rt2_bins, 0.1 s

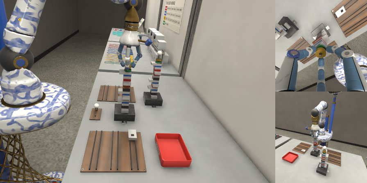R 486 66 268, 0 0 -100, -92 -38 0, 32, tips 0 -23 147, 21 12 147, -21 13 146. Base. Camera 441 -706 513, 12 89 -43, 99 -8 10

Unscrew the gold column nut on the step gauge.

0 128 128 128 128 128 135 236 128 126 128 129 129 128 129 127 128 128 128 128
